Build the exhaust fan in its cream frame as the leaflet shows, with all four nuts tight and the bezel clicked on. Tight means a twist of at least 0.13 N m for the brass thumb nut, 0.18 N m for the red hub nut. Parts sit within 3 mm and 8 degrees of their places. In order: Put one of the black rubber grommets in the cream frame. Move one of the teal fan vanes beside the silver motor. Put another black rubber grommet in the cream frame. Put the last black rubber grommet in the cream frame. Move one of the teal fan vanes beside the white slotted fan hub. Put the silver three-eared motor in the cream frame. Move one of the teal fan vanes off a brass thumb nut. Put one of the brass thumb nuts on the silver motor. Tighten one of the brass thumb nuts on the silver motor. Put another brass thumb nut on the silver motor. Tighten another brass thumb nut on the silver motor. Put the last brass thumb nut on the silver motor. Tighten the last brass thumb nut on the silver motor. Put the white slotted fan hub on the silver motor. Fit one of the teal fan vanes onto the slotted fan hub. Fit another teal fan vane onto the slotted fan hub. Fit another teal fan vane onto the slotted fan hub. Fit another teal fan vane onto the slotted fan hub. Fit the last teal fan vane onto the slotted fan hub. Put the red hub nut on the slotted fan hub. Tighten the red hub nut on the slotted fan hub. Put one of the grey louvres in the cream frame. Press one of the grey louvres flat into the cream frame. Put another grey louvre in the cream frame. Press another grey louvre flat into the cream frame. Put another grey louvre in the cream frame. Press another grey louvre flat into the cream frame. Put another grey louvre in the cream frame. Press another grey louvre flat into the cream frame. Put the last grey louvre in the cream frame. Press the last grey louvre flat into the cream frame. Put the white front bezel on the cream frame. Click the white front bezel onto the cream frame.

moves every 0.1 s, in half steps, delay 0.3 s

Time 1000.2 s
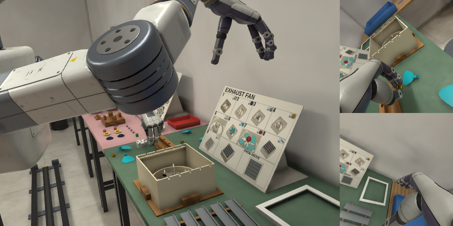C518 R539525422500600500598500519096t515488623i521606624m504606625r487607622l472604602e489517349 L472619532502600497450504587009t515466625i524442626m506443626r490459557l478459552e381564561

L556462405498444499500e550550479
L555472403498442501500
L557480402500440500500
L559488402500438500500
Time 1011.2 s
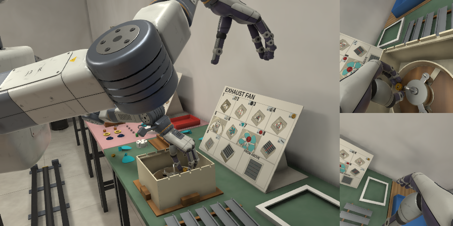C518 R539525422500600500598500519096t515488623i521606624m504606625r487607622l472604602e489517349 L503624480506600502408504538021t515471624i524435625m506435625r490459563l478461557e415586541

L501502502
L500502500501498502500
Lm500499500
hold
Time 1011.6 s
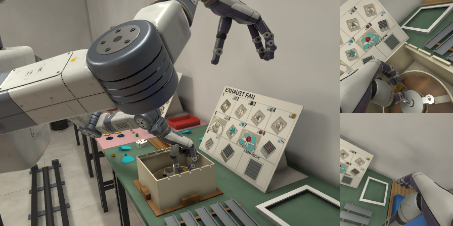C518 R539525421500600500598500519096t515488623i521606624m504606625r487607622l472604602e489517349 L503623480503599490401502485022t515472624i524435625m506435625r490459565l478461559e414595533

Lt500495500i500504500m500504500
hold
Lt500495500i500504500m500505500
Lt500496500i500505500m500505500
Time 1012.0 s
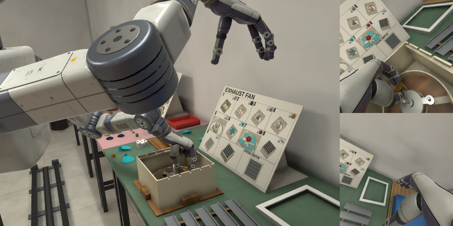C518 R539525422500600500598500519096t515488623i521606624m504606625r487607622l472604602e489517349 L503624480503599490401501484021t515471624i524435625m506436625r490459566l478461559e414596532

Lt500501500m500505500
Lm500499500
L500500500t500493498i499502499m500502498
Lt501486496i499504498m500505497r500500497l501500498
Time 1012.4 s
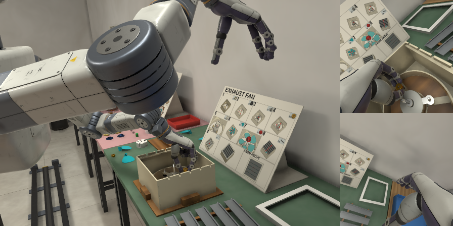C518 R539525422500600500598500519096t515488623i521606624m504606625r487607622l472604602e489517349 L503624480503599490401501484012t515467625i524440626m506440626r490459566l478461559e414596532

Lt501486496i499505498m500506498
Lt500489497r500500497l501499497
Lr500500497
Li499506498r500500497l500500498
L500500500502506499500t500489497r500500497l500500498
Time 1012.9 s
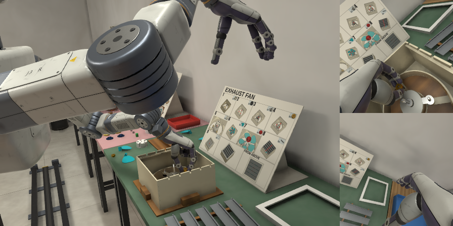C518 R539525422500600500598500519096t515488623i521606624m504606625r487607622l472604602e489517349 L503624480503599490401501484010t516466624i524441625m506441625r490459563l479460557e414596532

L500500500508526498500t500488496r500500497l500500498
L499500498514554496500l500499498
L499500496525586492500t501488496m500506497r500499497l500499498
L499500496528606489500t501488496l500499498
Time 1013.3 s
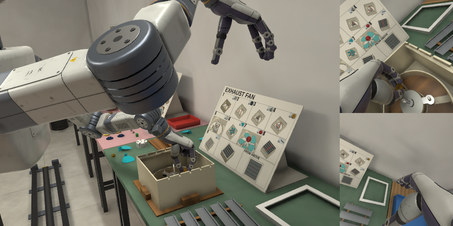C518 R539525421500600500598500519096t515488623i521606624m504606625r487607622l472604602e489517349 L503624480503600491401501487010t515466624i524442625m506442625r490460560l479460555e414595532

L499500496522608488500t501486496i498507498m499507497l500499498
L498500499513606493500t501485495r499499499
L499500502502600499500
L503500505496596507500i499507497r499499499
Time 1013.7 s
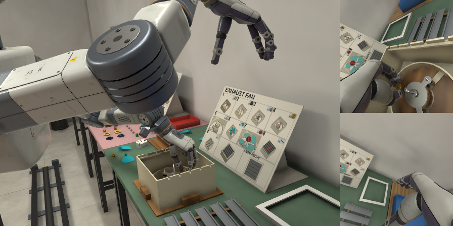C518 R539525422500600500598500519096t515488623i521606624m504606625r487607622l472604602e489517349 L503624480507600505410504544009t515466624i524442625m507441625r490459557l478459552e415587540

L505502505493598512500t502486495r500499499
L505500503494608516500
L504500501496618516500
L503500497500622515500
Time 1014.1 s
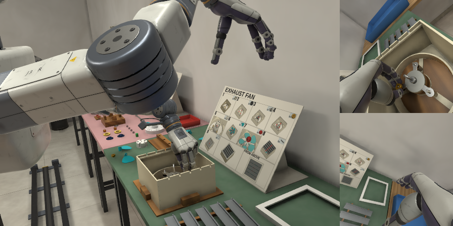C518 R539525421500600500598500519096t515488623i521606624m504606625r487607622l472604602e489517348 L503624480508600501457503590009t515465624i524441625m505442625r490458556l478458551e421577546

L503500495501612512500e609466418
L501498496503570510500
L499498498
L498498499502506501500
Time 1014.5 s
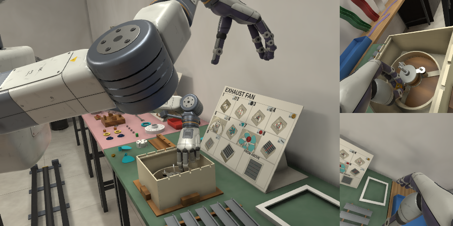C518 R539525422500600500598500519096t515488623i521606624m504606625r487607622l472604602e489517349 L504624480498600497532504595009t516465624i524441625m505442625r490457556l478458551e439574535

Lt499486495
Lt499487496m500505498
L498500499500494500500t500494498i499503499m500502499
L498500499499484498500t501500500i500499500m500499500
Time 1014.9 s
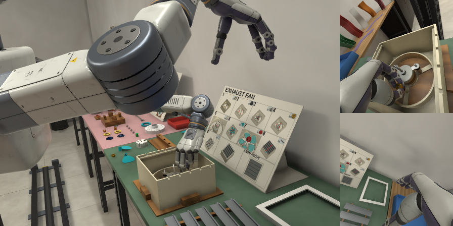C518 R539525422500600500598500519096t515488623i521606624m504606625r487607622l472604602e488517349 L504624480495600498551504586009t516465624i524441625m505443625r490457556l478458551e448570529

L498500501499456496500t501502500i500497500m500497500
L499500502498424494500t501504500i500495500m500495500
L497500503497400490500
L495500503499392488500i500498500e400510576
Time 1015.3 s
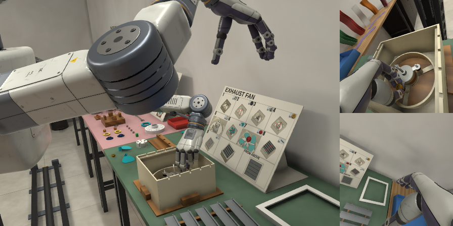C518 R539525421500600500598500519096t515488623i521606624m504606625r487607622l472604602e489517349 L504624480496600498545504589011t516467624i524441625m505442625r490457556l478458551e446571530

L494500502502396485500t499501500i500499500m500497500r500502503l500500502
L495500497504404484500m501498500r500502506l501502505
L496500493505408486500t499501500i500499500m501498500r500501505l500501503e440516522
L498500492502406491500r500500503l501502505e447560485
